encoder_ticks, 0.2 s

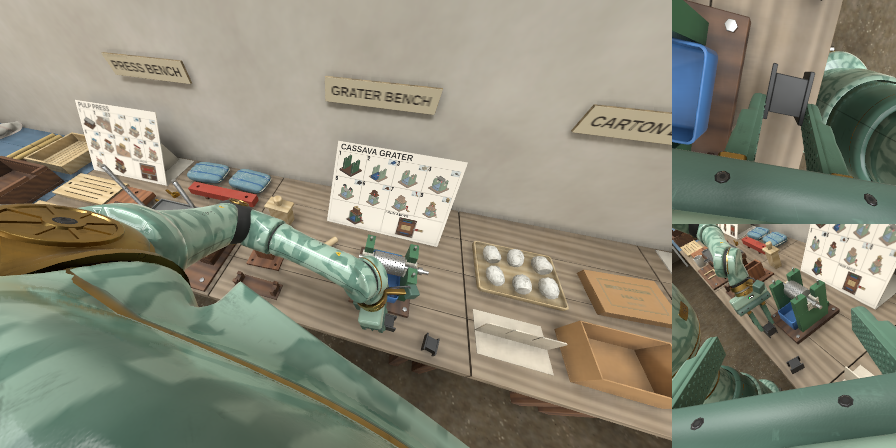R joints -23 64 30 115 -71 85 -94, 339 -313 1148, 21 91 -35, 97 -24 -5, 110. L joints 45 31 -87 113 62 -79 -147, 306 33 851, 9 -31 -95, -95 -30 1, 32. Torso joints 423. Base. Camera 103 41 1454, 52 34 -79, 55 -84 0
1786,2774,2386,3356,1239,3020,983,110,2558,2403,1058,3329,2758,1154,376,32,423,0,0,2048

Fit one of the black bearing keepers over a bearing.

1786,2774,2386,3356,1239,3020,983,110,2565,2406,1081,3375,2769,1092,520,0,423,0,0,2048
